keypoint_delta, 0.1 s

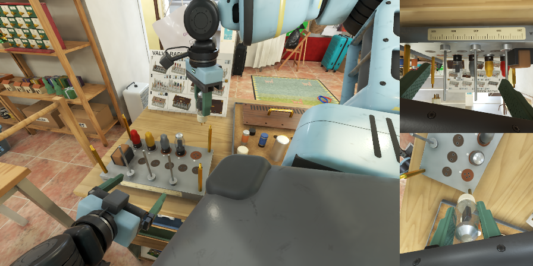R 8 247 407, 1 100 0, -43 1 90, 34. L -147 368 225, 21 45 87, -92 -20 33, 110. Base. Head -55 40. Camera 1323, 0 64 77, 100 0 0

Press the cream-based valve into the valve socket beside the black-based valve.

R482536501495500506499500496 L501500501 B500500500 E500500
